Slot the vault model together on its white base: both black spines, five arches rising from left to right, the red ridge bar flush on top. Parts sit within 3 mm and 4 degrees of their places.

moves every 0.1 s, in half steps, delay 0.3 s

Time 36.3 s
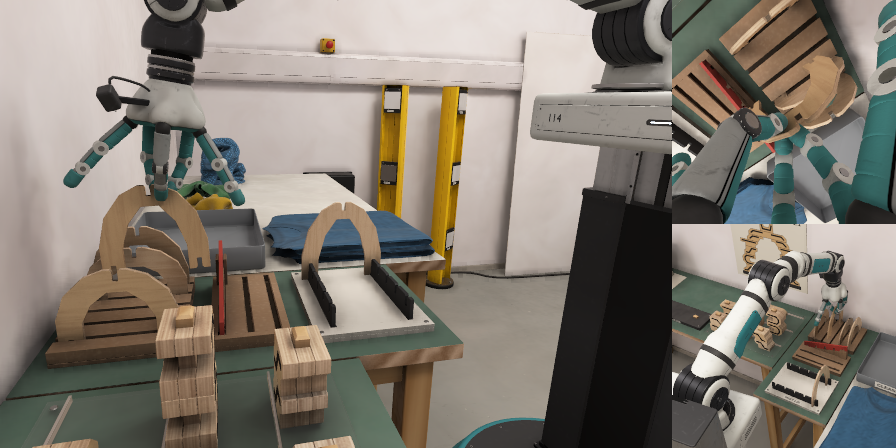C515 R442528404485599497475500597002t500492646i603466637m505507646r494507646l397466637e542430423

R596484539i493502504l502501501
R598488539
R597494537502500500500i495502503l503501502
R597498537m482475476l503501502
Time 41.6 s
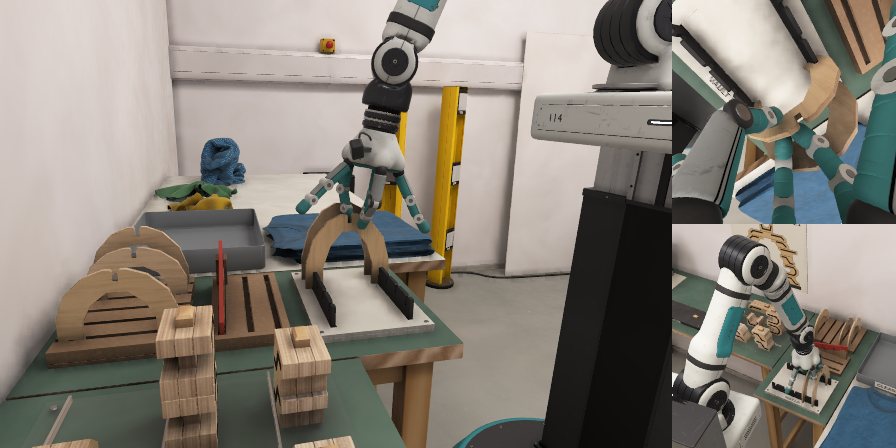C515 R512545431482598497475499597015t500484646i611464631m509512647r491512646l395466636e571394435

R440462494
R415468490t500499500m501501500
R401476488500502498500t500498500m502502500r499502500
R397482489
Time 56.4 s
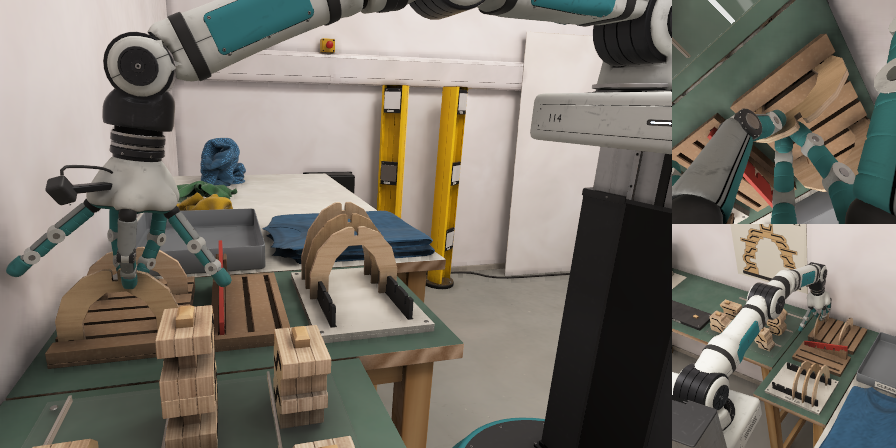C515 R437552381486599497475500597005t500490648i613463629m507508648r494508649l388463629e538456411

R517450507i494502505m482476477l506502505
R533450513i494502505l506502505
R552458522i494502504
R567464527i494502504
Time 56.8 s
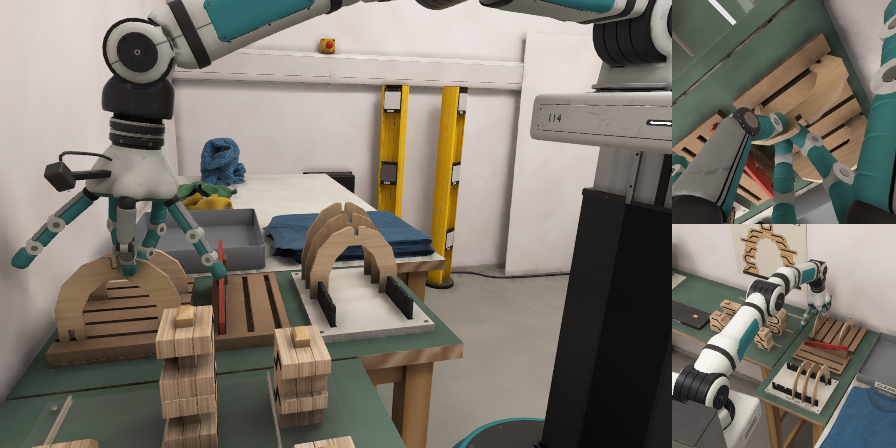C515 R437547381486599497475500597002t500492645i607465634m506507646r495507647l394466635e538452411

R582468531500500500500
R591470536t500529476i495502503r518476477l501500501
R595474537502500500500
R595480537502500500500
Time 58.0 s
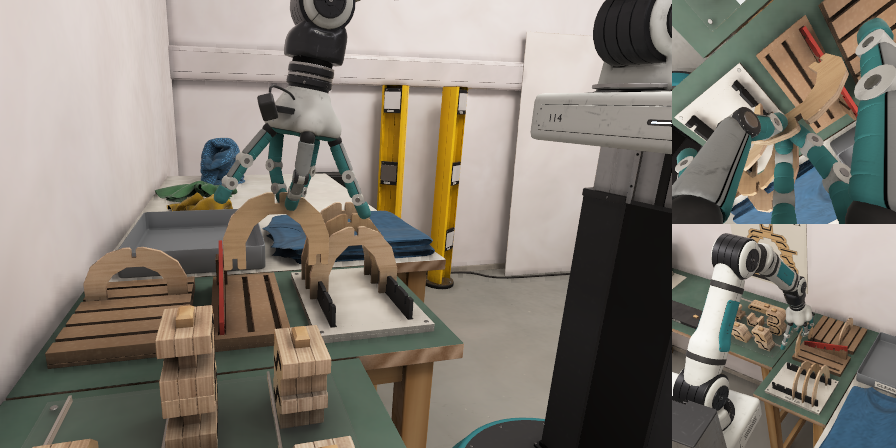C515 R488531400484599497475499597002t500492645i593470644m506507646r495507647l402468641e568397422

R576516528
R556524523i498500501
R533530515
R513528508
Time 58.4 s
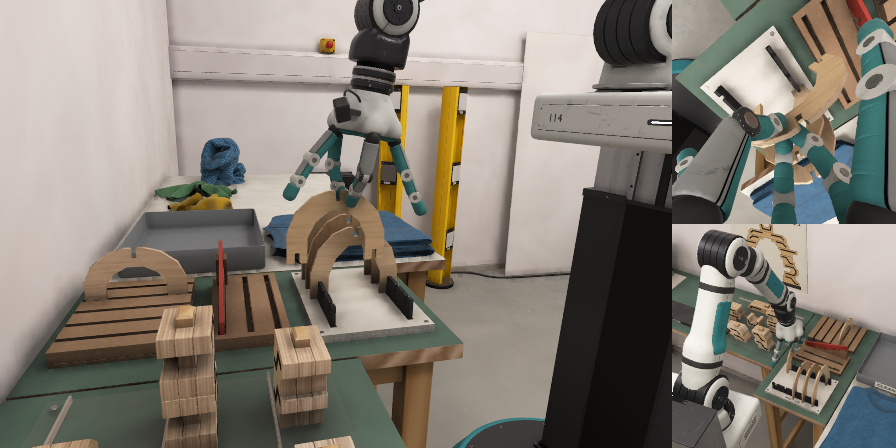C515 R509531408484599498475498597001t500492645i593470644m506507646r495507647l402468641e579389425

R505516503
hold
hold
hold
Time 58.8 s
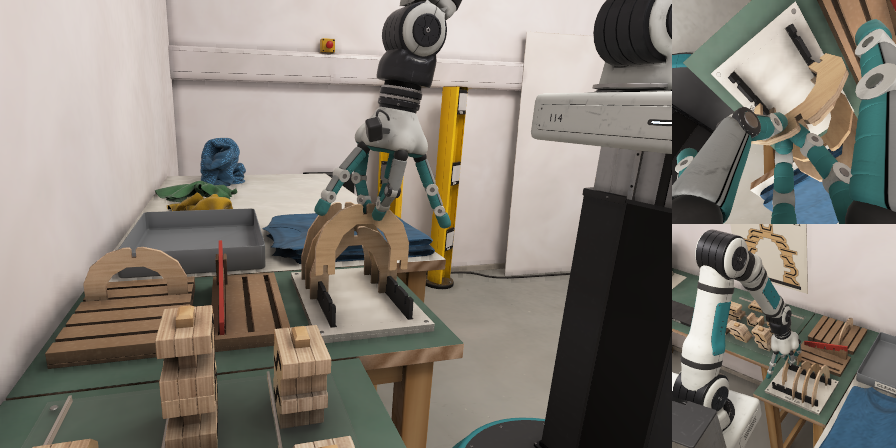C515 R517538411484599498475498597001t500492645i591470644m506507646r495507647l402468641e579389426

R500508500500502500500
R500520498502502500500
R500528498t500528477m482475475
R500526500
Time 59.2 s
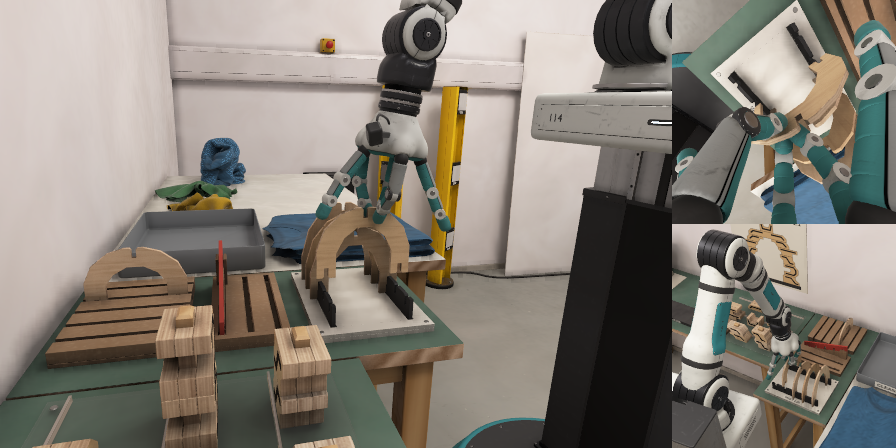C515 R517538411484599498475498597001t500492645i591470645m506507646r495507647l402468641e578390426

R502522502
R502518502
R502514502
R500514502
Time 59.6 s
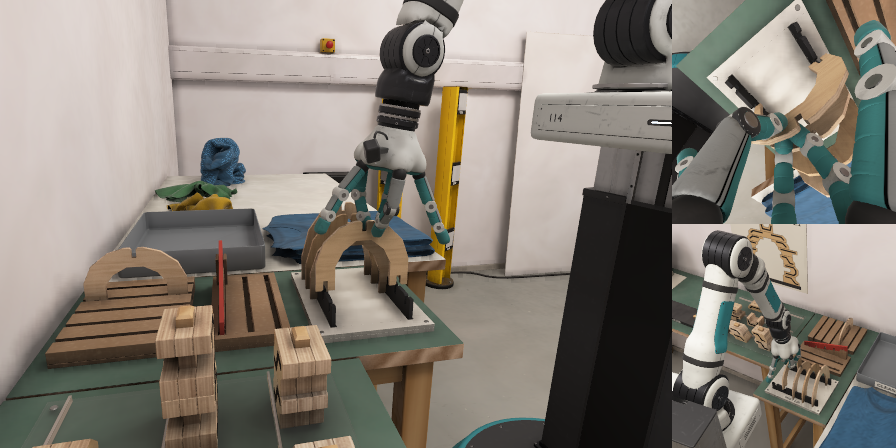C515 R516544410485599499476497597001t500492645i591470645m506507646r495507647l402468641e574393424

R500516502
R502516502
R502514502
R502510502m482474474r517476478
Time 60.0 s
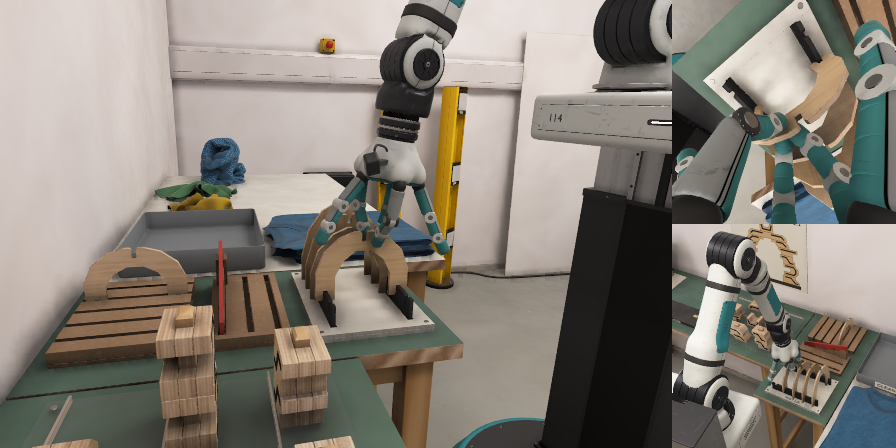C515 R517548410484599499476497597001t500492645i591470645m506507646r495507647l402468641e571395423

hold
hold
hold
Rt500522484m485480482r513482485
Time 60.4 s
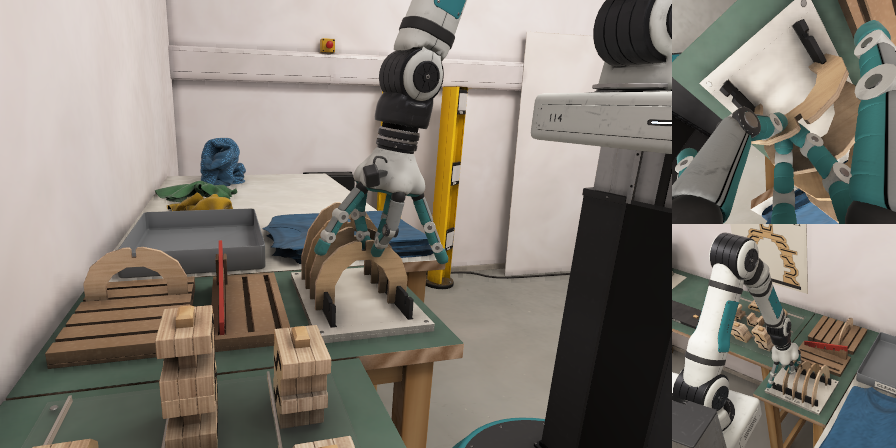C515 R517551410485599499476497597001t500492645i591470645m506507646r495507647l402468641e568397422

Rt500508496m495492495r505493496l499500500
Rt500499500m501500500r500501500
hold
R500500502t500500499m500500499r500500499
Rt500500499m500500499r500500499l501500501
Rt500498499m501502499r499502499l500500501
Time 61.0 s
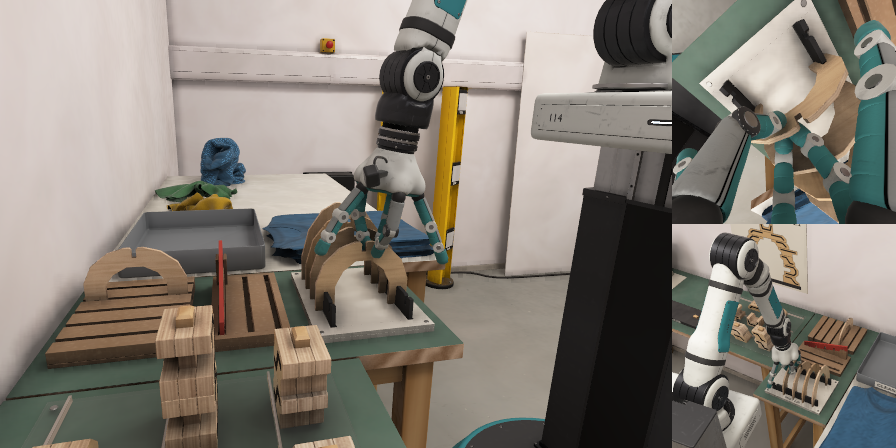C515 R517551410484599499476497597004t500490646i591470645m506508647r494508647l402468641e568397422

Rt500496499m502503499r498503499l501500501
Rm501502500
Rt500498500i505498497m501502500r498503500l497499498
Rt500499501i512496492m500502501l491497493
Ri513496492l492498494
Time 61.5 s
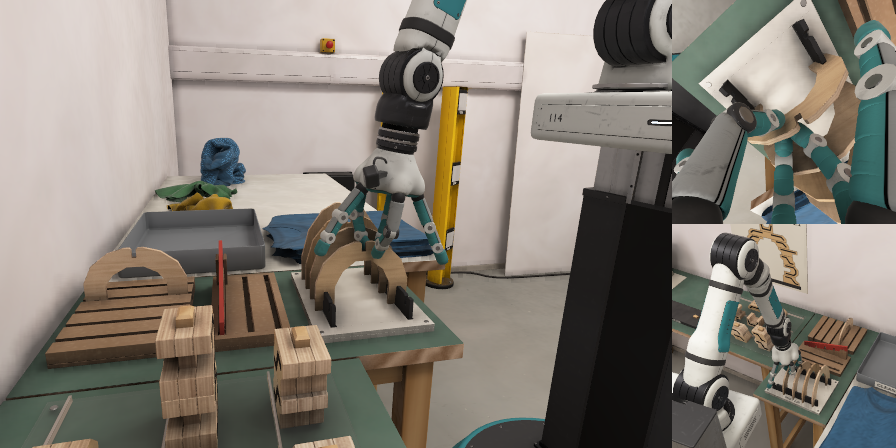C515 R517551410484599499476497597009t500487645i591470645m508510646r493510646l402468641e568397422

Ri513496491
Ri512497491l491497492
hold
R502496502i506498495
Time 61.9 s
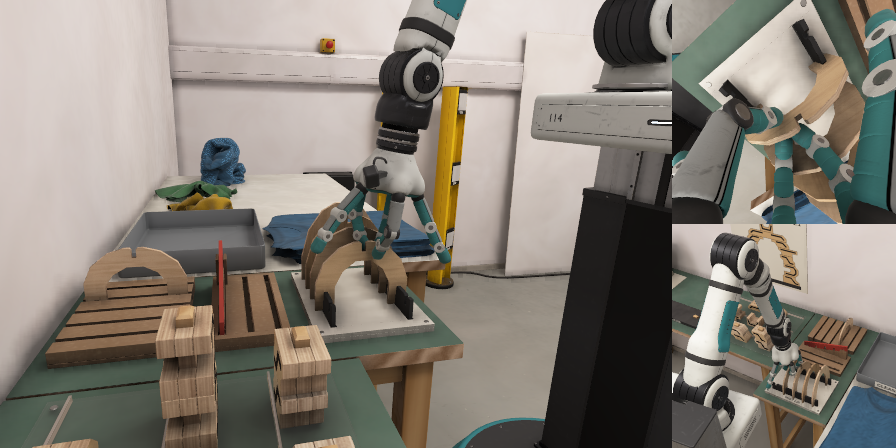C515 R517551410484599499476497597014t500485646i597468641m509512646r491512646l398467639e568397422

R502480502l493498494
R496462503l495498495
R478456502l496499496
R456458501i501500499l497499497
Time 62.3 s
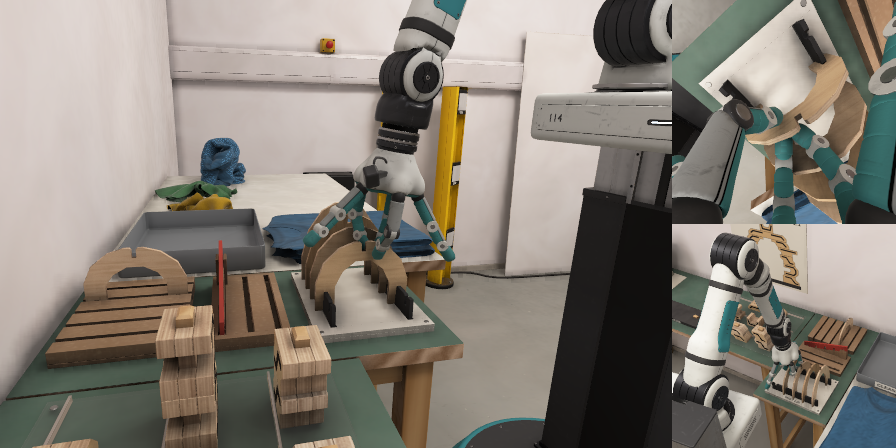C515 R517551410484599499476497597015t500485646i611464631m509512646r491513646l392465634e568397422

R429464501
R407470501t500498500m502502500r499502500l498499498
R397478501l496499497
R393484501498500498500i502499498
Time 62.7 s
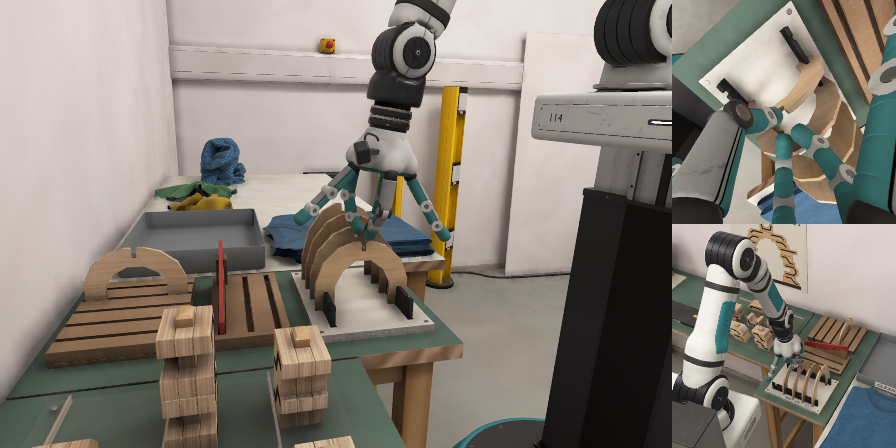C515 R512543410484599499476497597015t500485646i612463630m509512647r491513646l390464632e572394424

R393488501l498499498
R393490501
R393494501i501500499
R393498501
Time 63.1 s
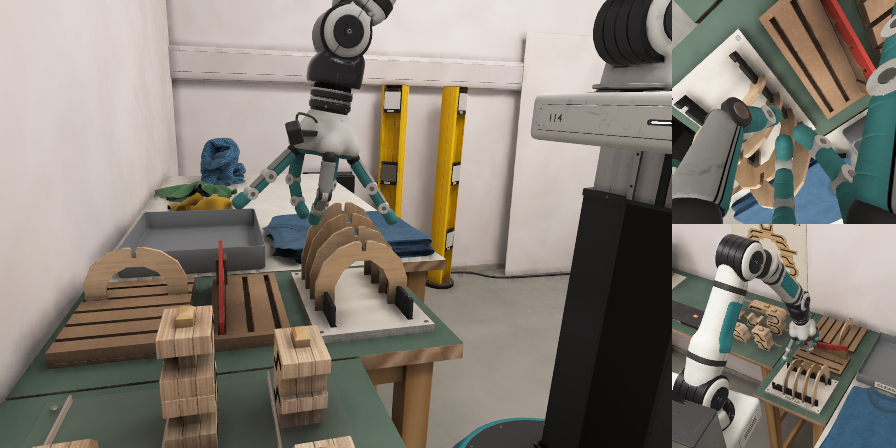C515 R490538410485599499476498597019t500483646i611464631m510514646r490514646l388464630e565399425

R391502502498500500500
R393504501
R401506502i502499498
R407510501
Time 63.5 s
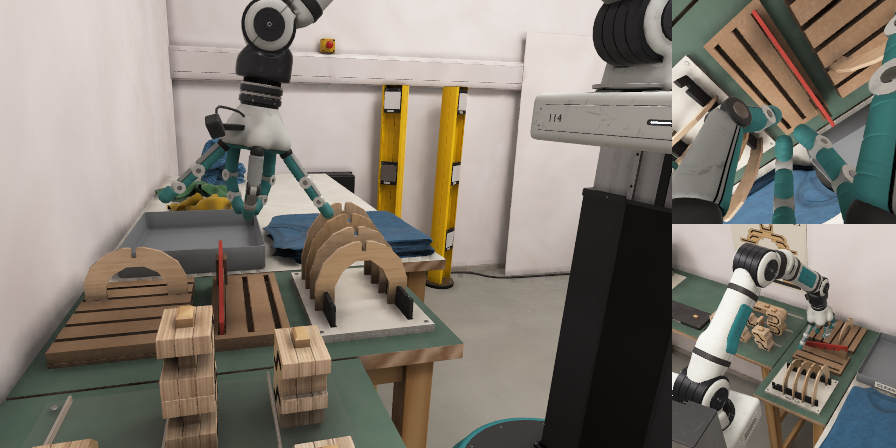C515 R465537410486599498476498597019t500483646i612464630m511514647r490514646l387463629e553411425

R419514501498500502500
R431518501i501500499
R441520501
R462528500
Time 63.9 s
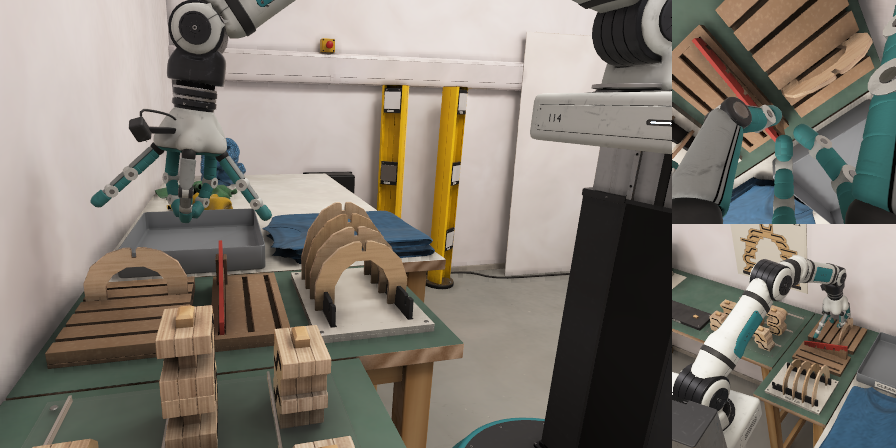C515 R443539410487599497476499597019t500483646i612463630m511514647r490514646l387463629e541431425

R482530501
R494518501
Ri502499498
R502498500500500500500
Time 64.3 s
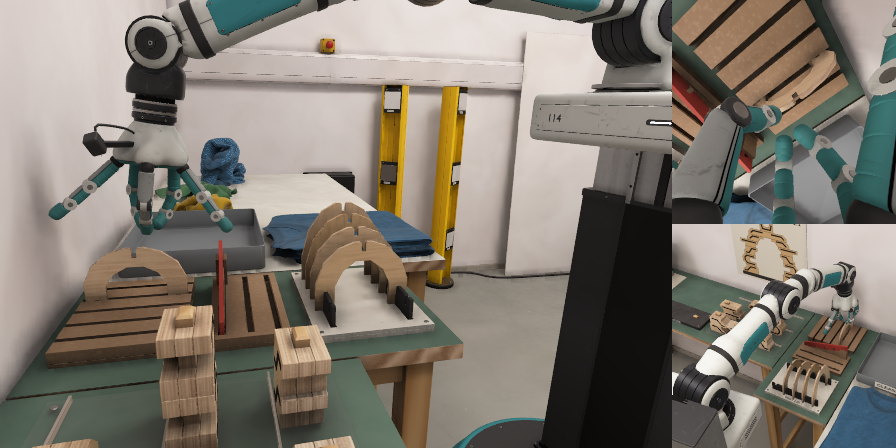C515 R430544410487599497476500597019t500483646i612464630m511514647r490514646l387463629e535451425

hold
Ri501500499
R502498502
R502508502
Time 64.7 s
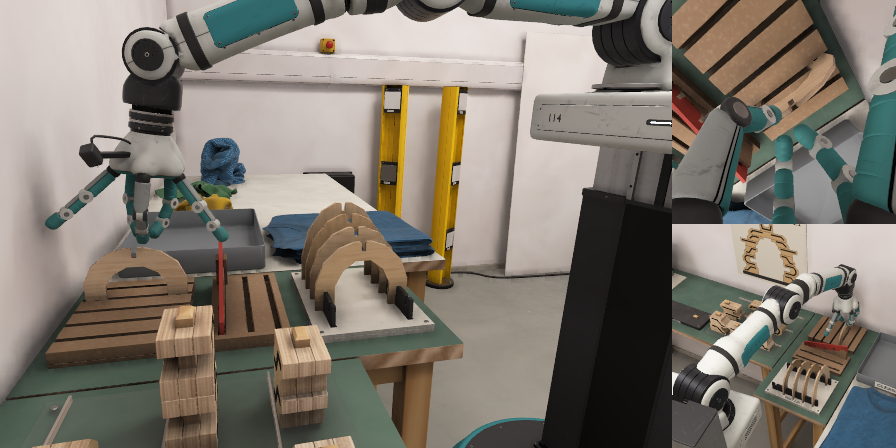C515 R429547410487599497476500597019t500483646i612464630m511514647r490514646l387463629e535455425

R504520501
R504526499498498500500
R502526500t500501500m499499500r501499500
R502522502t500504500m497496500r503496500
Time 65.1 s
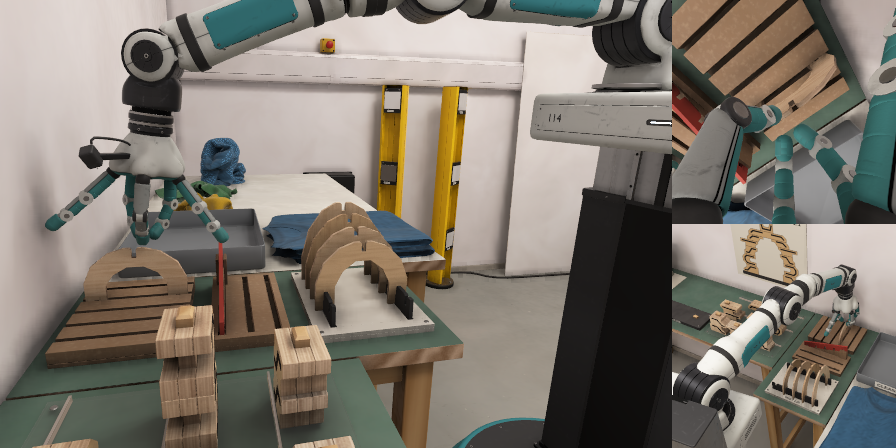C515 R429548410487599497476500597019t500483646i612464630m511514647r490514646l387463629e535456425

R504516501
R504508501t500504500m497496500r503496500
Rt500504501m497496500r503496500
Rt500504501m497496500r503496500
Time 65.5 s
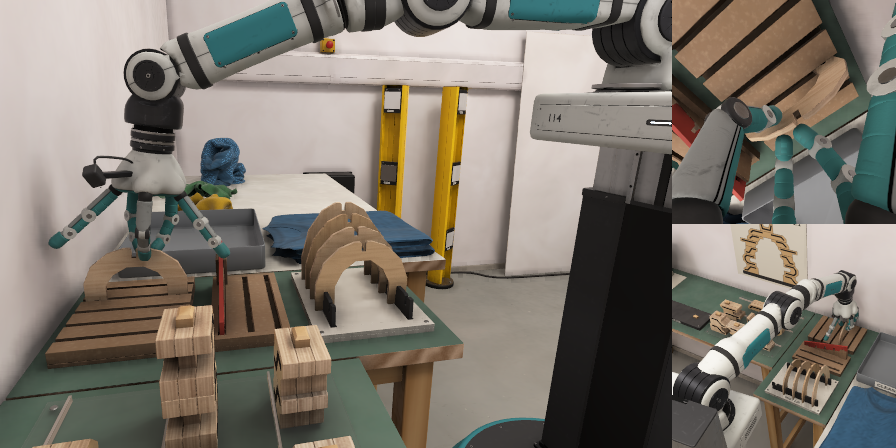C515 R429554410487599496475501597017t500484646i611464631m510514647r490514647l387463629e534461425

Rt500505500m496495500r503495500
Rt500501499m495494501r504494501
Rt500508496i501499499m495494496r505494496
Rt500520486i499500501m489485486r512485486l503501503
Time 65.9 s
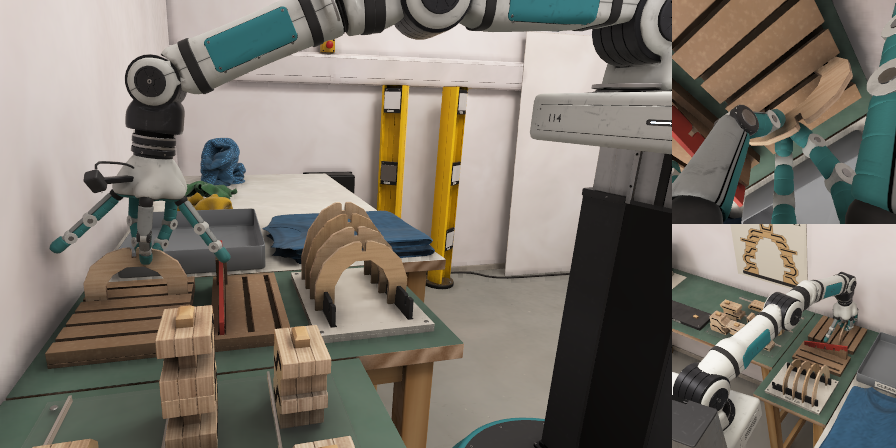C515 R429555410487599496475501597007t500489647i611464631m507509647r493509647l387463629e534461425

Rt500531476i496501504m483478476r518478476l506502505
R504496501t500532473i493502506m481476474r519476474l507503506
Ri493503506r518475476l506502505
Rt500530475i494502505m482475476l506502505
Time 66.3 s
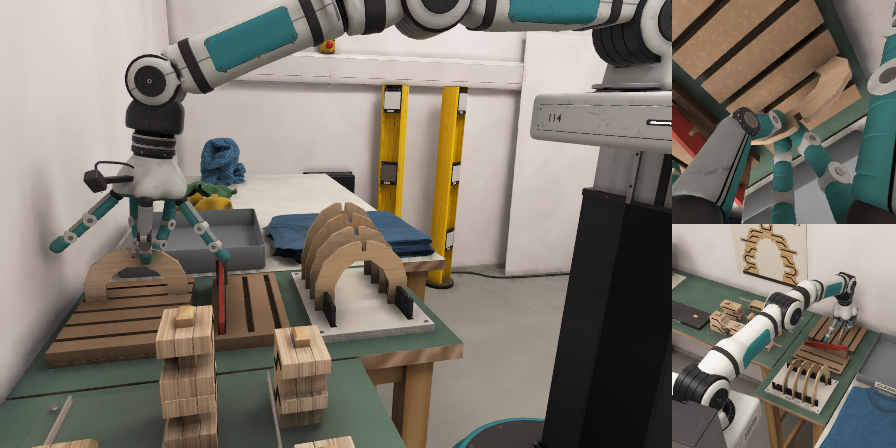C515 R429555410487599496475501597003t500490647i611464631m506507648r494507648l388463630e534461425

Ri495502504l506502505
R502488500i496501503l506502504
R502470500
R510450498
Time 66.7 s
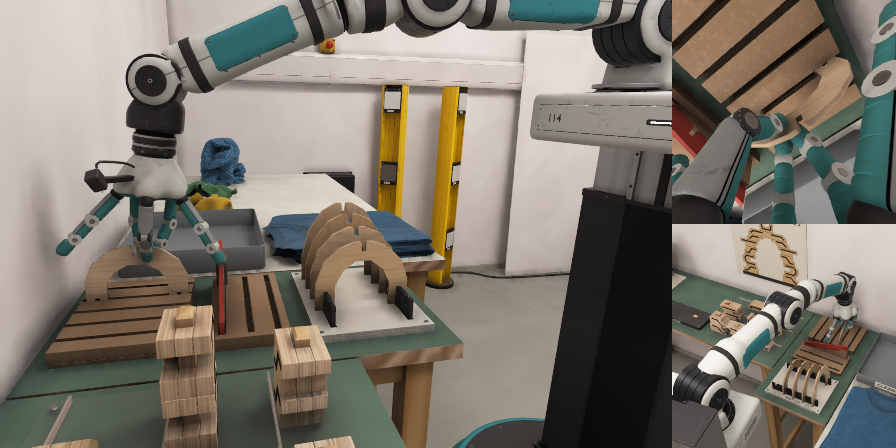C515 R430555410487599496475501597001t500492645i604466637m505507647r494507647l395466636e534460425

R519434495m482475475l504501503
R535430488l506502503
R556440481
R573450476502500500500t500530476i499500500m481475475r517476477l501500500
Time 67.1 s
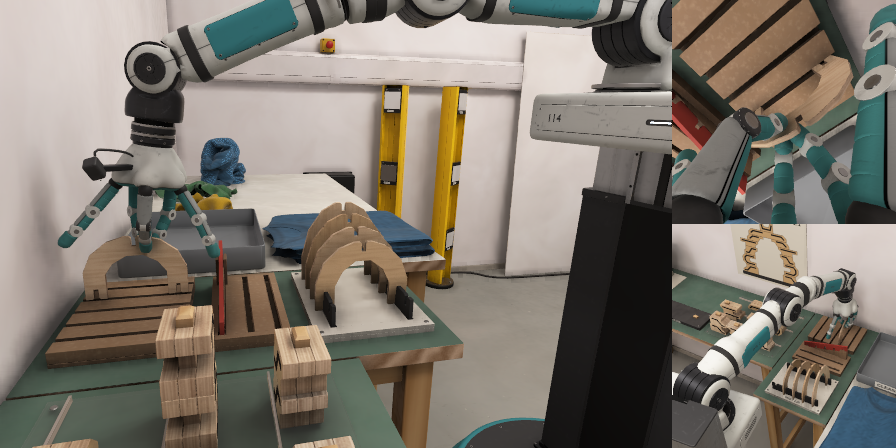C515 R430549410487599496475501597001t500492645i601467640m505507647r494507647l401468640e535455425

R587460474l502501501
R597466472500500500500l504501502
R603474473500500500500i496501502l504501502
R606480479i494502503m481475474l503501501
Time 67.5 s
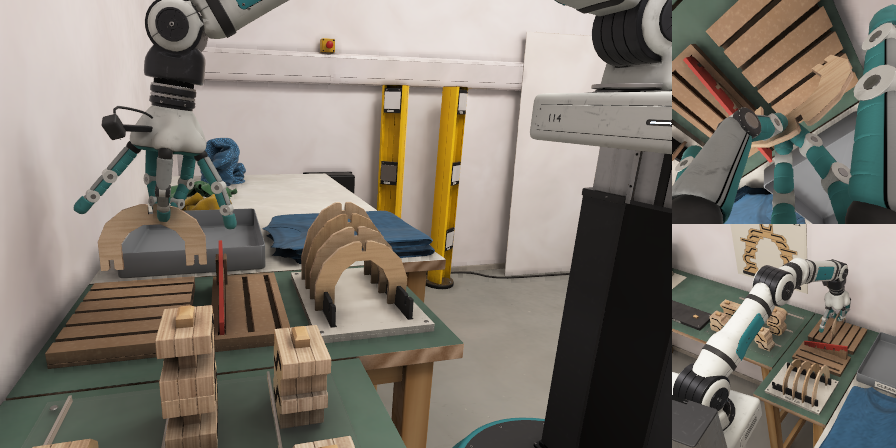C515 R441537406486599496475500597001t500492645i600467640m505507647r494507647l407470643e541432423

R609486482500500500500
R607488484i495502503
R608492488i495502503
R609498494
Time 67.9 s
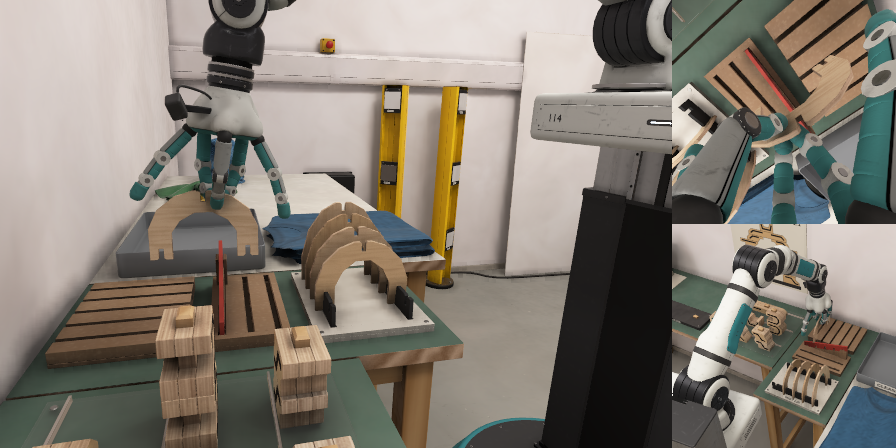C515 R463531400485599497475499597001t500492645i596468642m505507647r494507647l410470645e554411421

R609502500502500500500
R608506505
R607512509
R602518514
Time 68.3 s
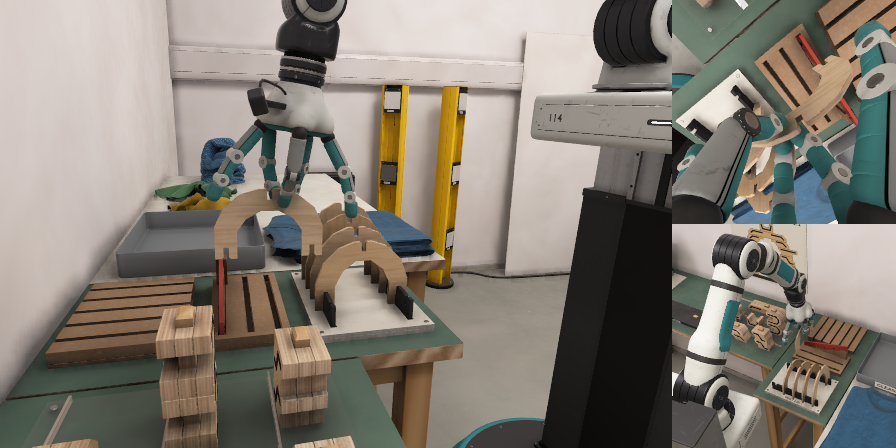C515 R486530397484599497475499597001t500492645i590471645m505507647r494507647l411471645e567398421

R588526516
R569532515500500500500
R542536509
R519532505m481474473r516476478
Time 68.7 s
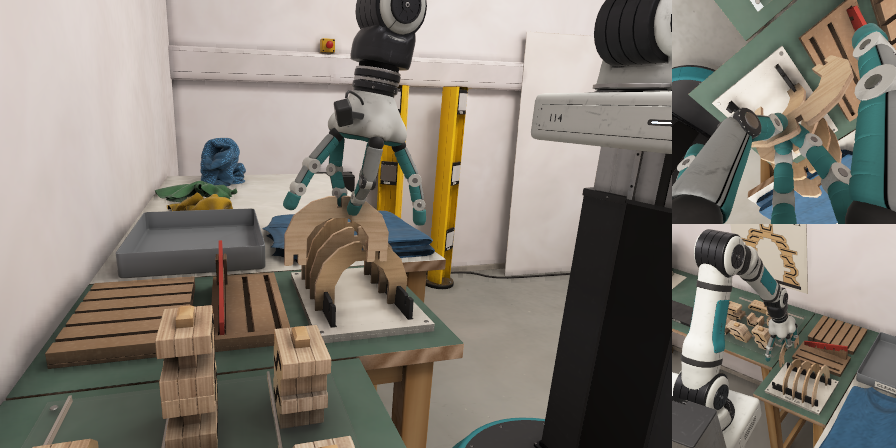C515 R510533399484599498476498597001t500492645i589471645m505507647r494507647l411471645e579390421

R507518503
R503504504
hold
R500498502
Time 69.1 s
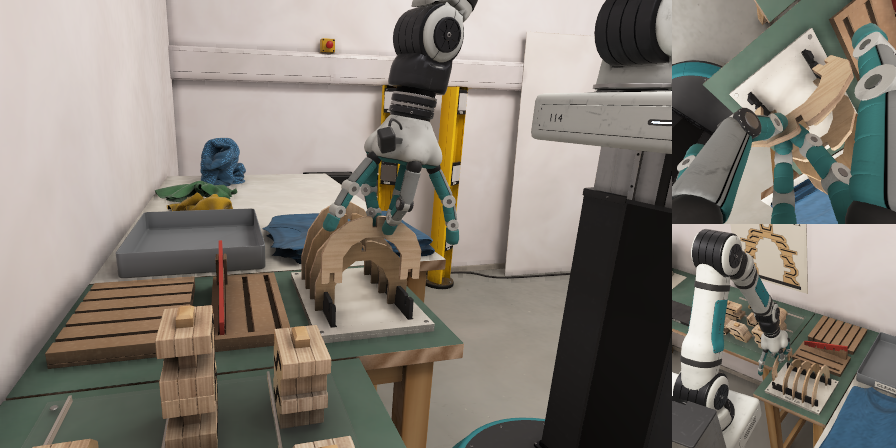C515 R520540400484599498476498597001t500492645i589471645m505507647r494507647l411471645e578391420

R500502502
R498512500502498498500
R496522501503498495500
R498526500
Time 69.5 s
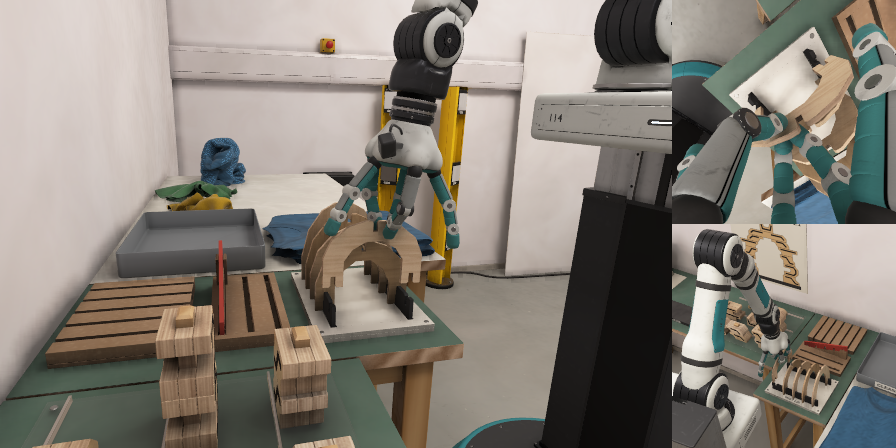C515 R520541401484599498476498597001t500492646i589471645m505507647r494507647l411471645e578391420

R502526502
R502522502m480474472r516477479
R500518502
R500514502
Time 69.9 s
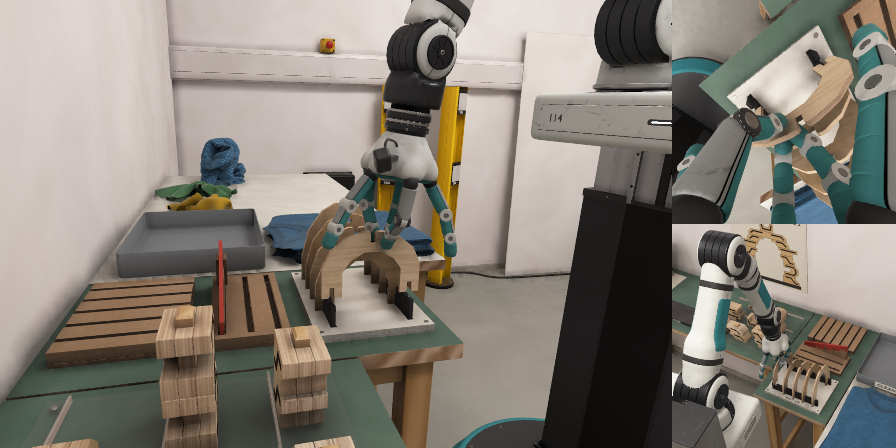C515 R519545400486599499475497597001t500492646i589471645m505507647r494507647l411471645e574394418

R500514502
R500516502
R502518502
R502514502
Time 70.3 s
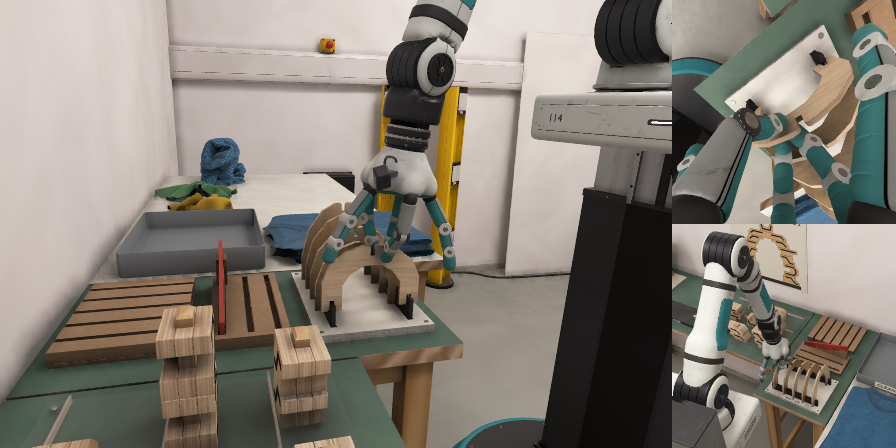C515 R519550400486599499475497597001t500492645i589471645m505507647r494507647l411471645e570397417

R500508502
hold
hold
hold
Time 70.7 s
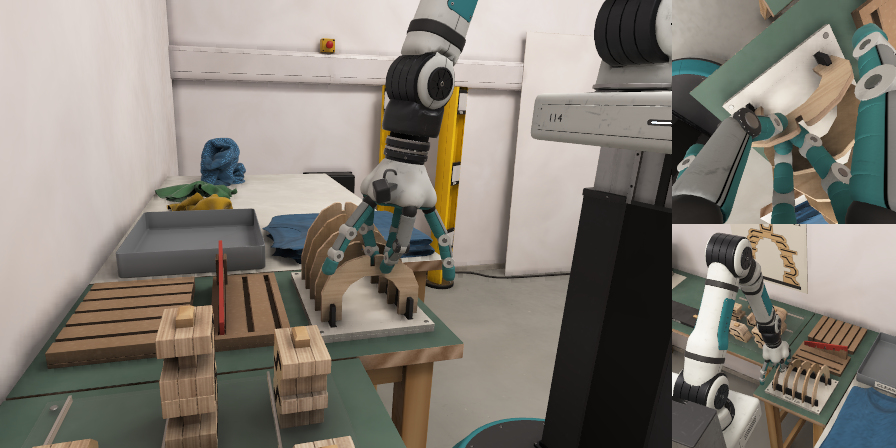C515 R519554400486599499475497597001t500492645i589471645m505507647r494507647l411471645e568399416

hold
hold
Rt499529476m480473471
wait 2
R500500502t499522485m485480481r511483487
Rt500507497m495494496r504495497
Rt500499500m500501500r500501500
hold
Rt500499499m500500499r500500499
Rm500500499r500500499
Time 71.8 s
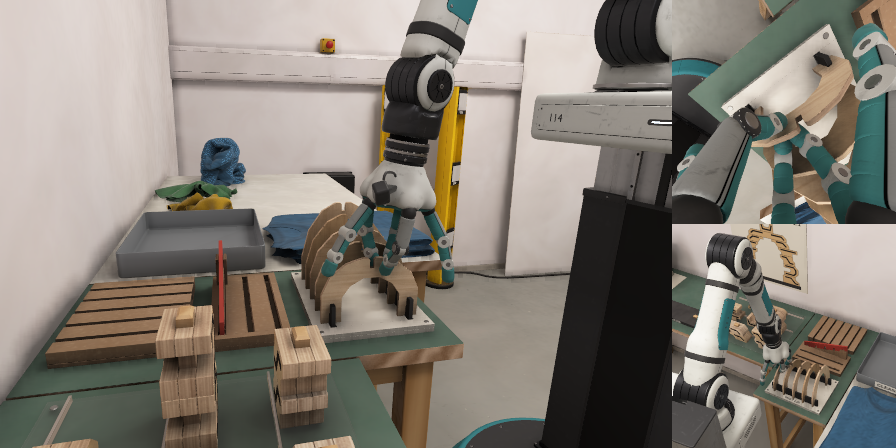C515 R519554400486599499475497597003t500491646i589471645m505508647r493508647l411471645e567400416

Rt500497499m501502499r499502499
Rt500495500i509497495m503503500r498504500l491497495
Rt500494500i513496492r498503500l487496492
Rt500497501i513496492m502502500l487496492
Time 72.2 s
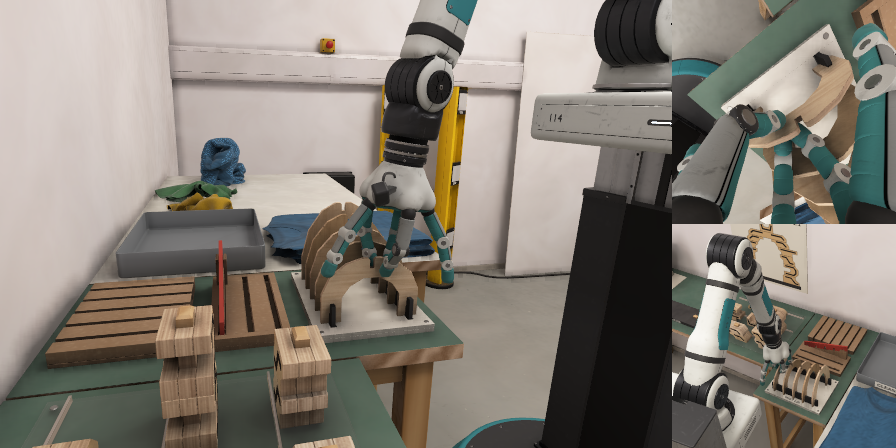C515 R519555400486599499475497597007t500489646i589471645m507510647r492509647l411471645e567400416

Ri513496491r500501500l488496492
Ri512496491l491497494
Ri509497492l493498494
Rl494498495
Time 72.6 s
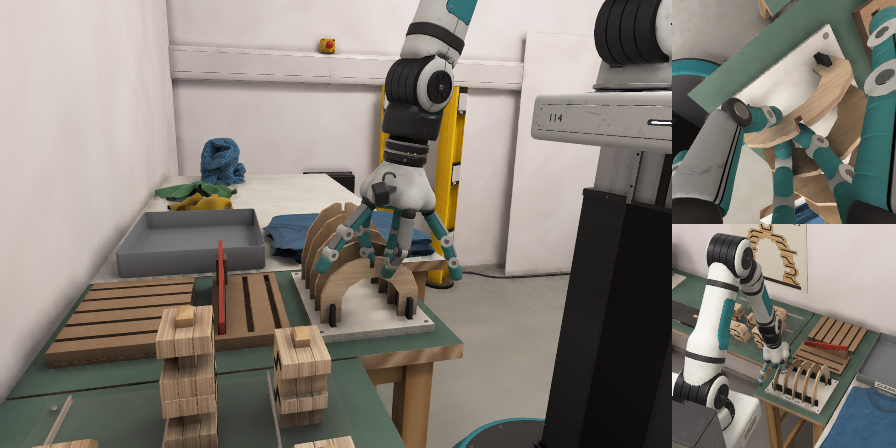C515 R519555400486599499475497597016t500484646i601467638m509512647r490512647l399467638e567400416

Ri502499498
R500494502i504499496
R500478502i504499496l499500499
R499460504500498500500i503499497
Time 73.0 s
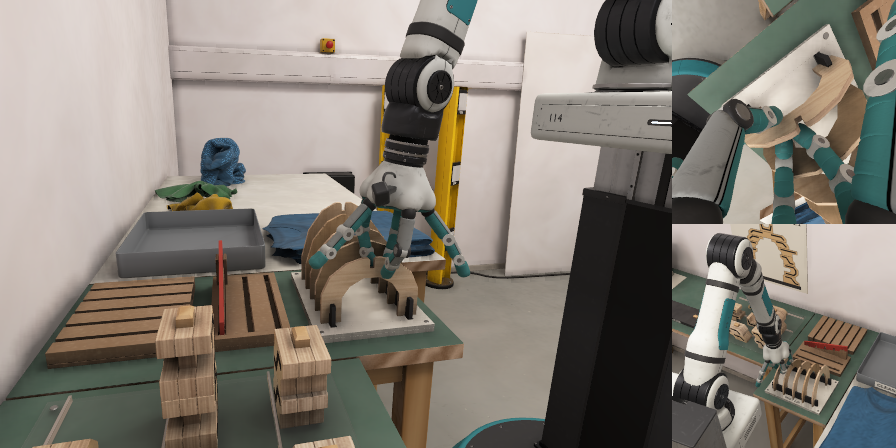C515 R519555400486599499475497597015t500484646i609465633m509512647r491513647l390464631e567400416

R485446507502492500500i503499497
R469442507504486501500
R459454509506476501500
R455468509508468501500i502499498r501499500
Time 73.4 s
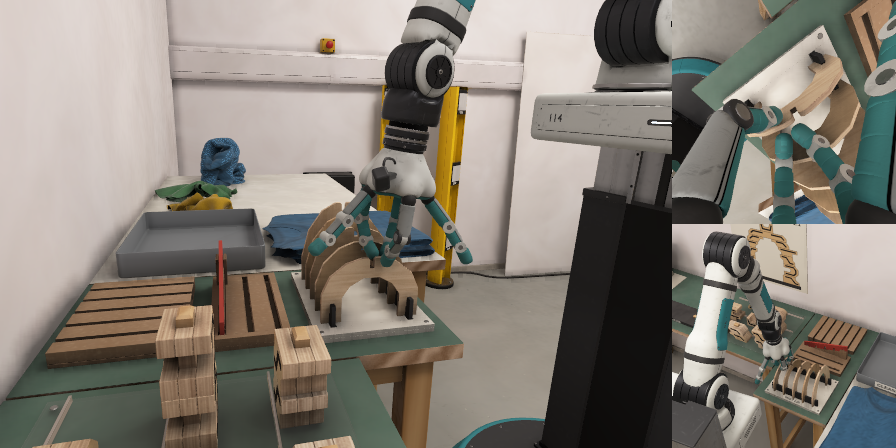C515 R519550400486599499474497597016t500484646i610464632m509512647r491513647l388464630e570397417

R453478510508466501500t500501500i503499497
R453484510510466500500i502499498
R455488511510464500500
R453490512510464500500
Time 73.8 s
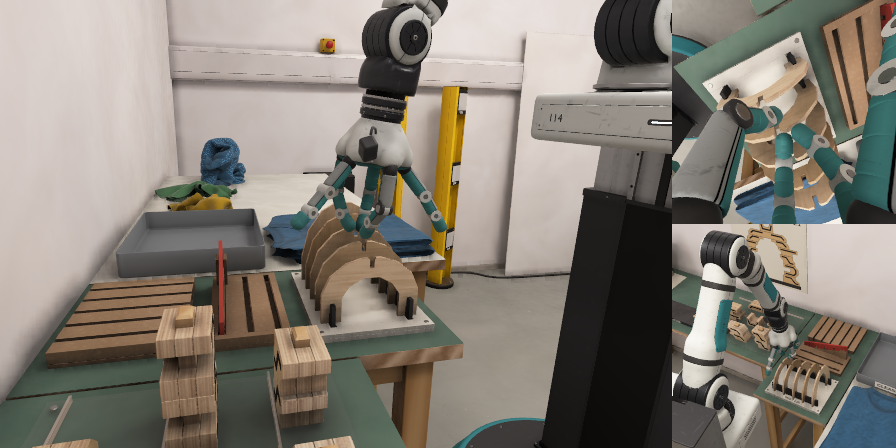C515 R509540402485599501455492589015t500484646i611464631m509512647r491512647l388464629e573394420

R451492510508464501500
R453494510508464501500
R453496510510466500500
R453498510511466502500
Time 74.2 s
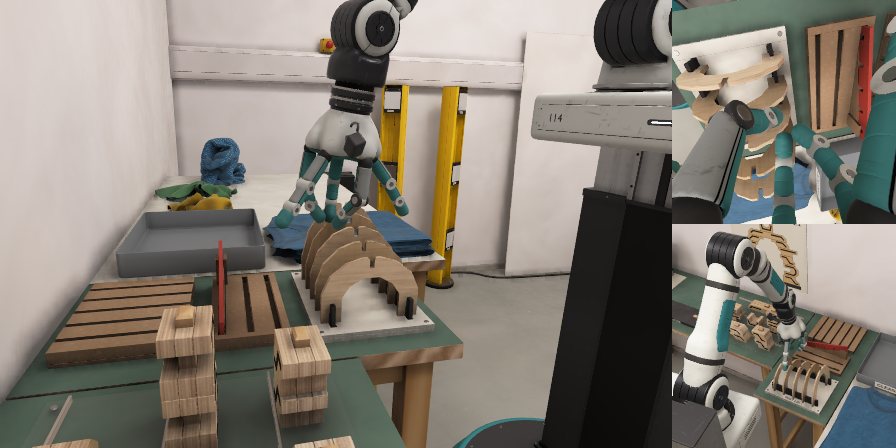C515 R498537404485599505433486572014t500485646i613463629m509512647r492512647l388464629e570396420

R453500510509464503500
R453502512508464501500
R451504512508464501500
R453506510511464502500
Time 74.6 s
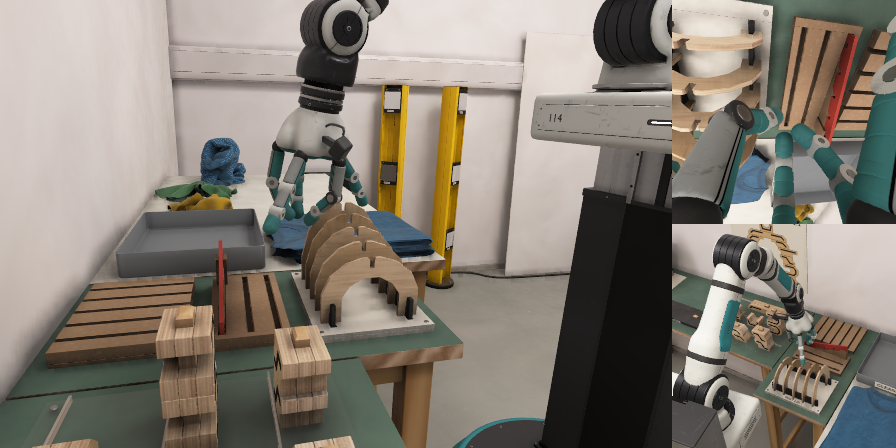C515 R487537406483598508416481550014t500485646i613463629m509512647r492512647l388464629e565400420

R453506510511466502500
R453508510508466501500
R455512511508464501500
R457516509511464502500
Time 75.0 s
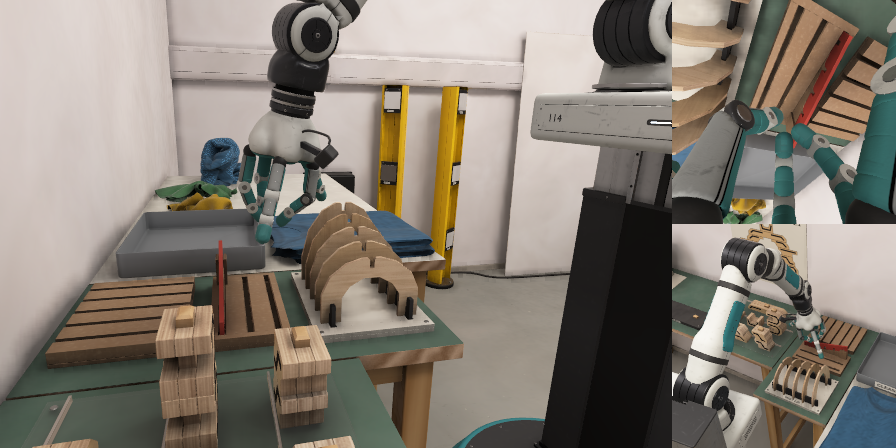C515 R477539408480597509405478524014t500485646i613463629m509512647r492512647l388464629e560405421

R457518509511466502500
R459522509508466501500
R459532509508468501500
R465542508506472501500
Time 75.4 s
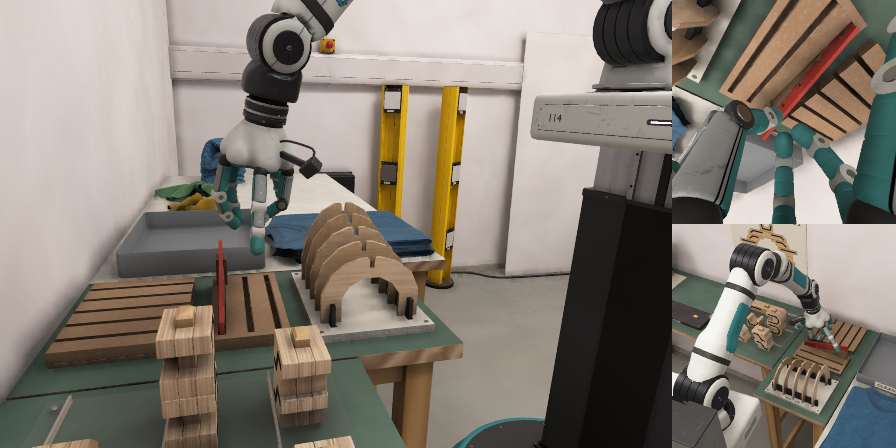C515 R466542410477597511403477496014t500485646i613463629m509512647r492512647l388464629e554411421

R479544506504484501500
R490536504
R500520502
hold
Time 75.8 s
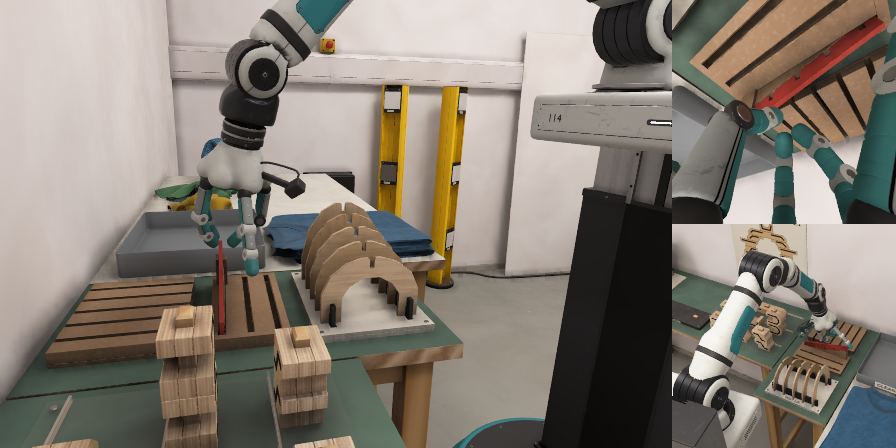C515 R458550412475596511406478473014t500485646i613463629m509512647r492512647l388464629e548420421

R502498502
hold
R500500500
R500508500
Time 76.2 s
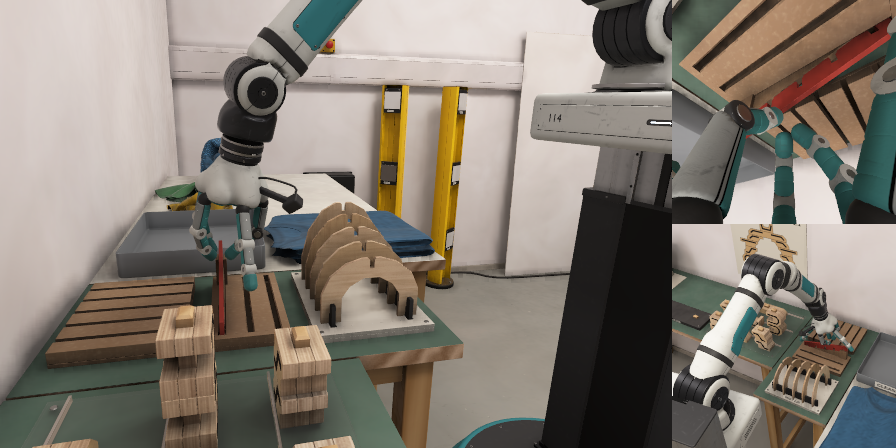C515 R457554412474596511406478473014t500485646i613463629m509512647r492512647l388464629e546424421

R500516498
R500522500
R502524500t500502500m499498500r502498500
R502522502t500505500m497496500r503495500
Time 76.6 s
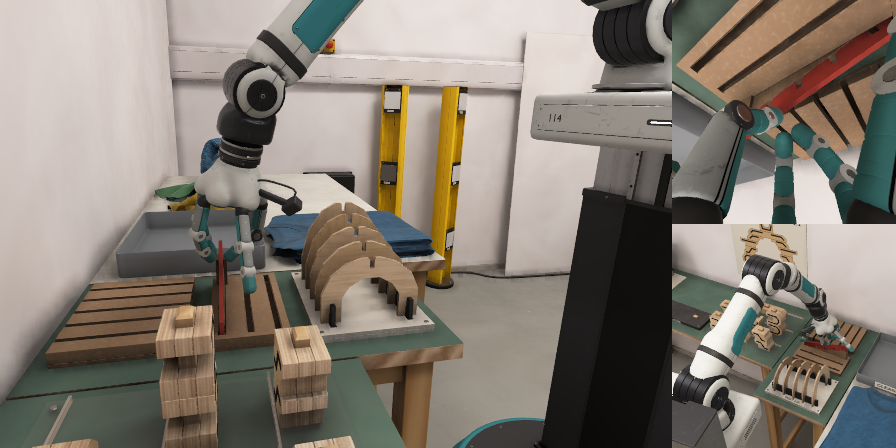C515 R457555412474596511406478473014t500485646i613463629m509512647r492512647l388464629e545424420

R500516502
Rt500505500m497496500r504495499
Rt500499500m496495500r503497501
Rt500499500m496495500r501499499
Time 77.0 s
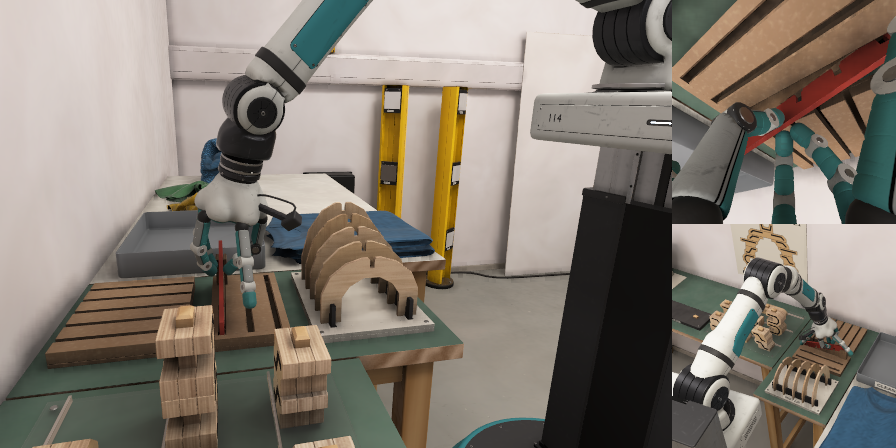C515 R457561411474596511406478473009t500488647i613463629m508511647r493509647l388464629e544428420

R502500500t500502499m496495501r503497498
R502496500t500517491i498501502m491489491r510487490l502501502
R502478502t500528481i495502504m485481480r517479481l504501504
R505458503t500533473i493503506m481475472r520473474l506502505
